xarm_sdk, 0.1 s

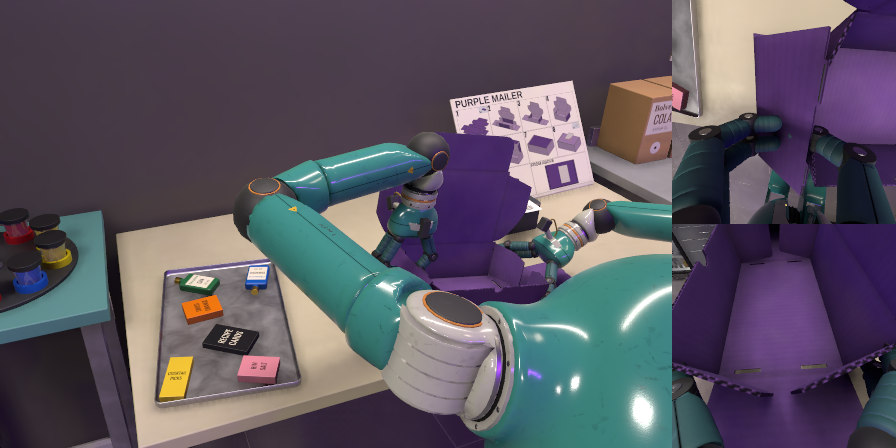R 529 -127 36, -10 88 -47, 99 11 0, 126, tips 0 -97 130, 12 93 134, -12 86 138. L 477 125 123, -2 15 -99, 14 -98 -15, 5, tips 0 12 132, 12 -10 130, -12 -11 130. Base. Camera -347 453 713, 85 -21 -48, -25 -97 -1
right.set_servo_cartesian([528.8, -126.9, 36.2, 179.6, -61.9, 96.8])
right.set_gripper_position(850)
right.move_thumb(0.0, -97.3, 129.9)
right.move_index(11.5, 93.2, 133.6)
right.move_middle(-11.5, 85.8, 138.5)
left.set_servo_cartesian([476.9, 125.3, 122.5, -171.4, 0.0, 8.4])
left.set_gripper_position(34)
left.move_thumb(0.0, 11.7, 132.4)
left.move_index(11.5, -10.3, 129.6)
left.move_middle(-11.5, -10.6, 129.9)
base.move(0.0, 0.0, 0.0)

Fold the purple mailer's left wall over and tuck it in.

right.set_servo_cartesian([526.0, -120.4, 37.4, 179.5, -61.9, 97.6])
right.move_thumb(0.0, -87.6, 136.7)
right.move_index(11.5, 80.2, 141.3)
right.move_middle(-11.5, 80.9, 140.9)
left.set_servo_cartesian([481.7, 86.5, 127.1, -169.1, -0.1, 8.3])
left.set_gripper_position(0)
left.move_thumb(0.0, -3.7, 118.5)
left.move_index(11.5, 2.8, 123.3)
left.move_middle(-11.5, 2.9, 123.2)
base.move(0.0, -0.1, 0.0)
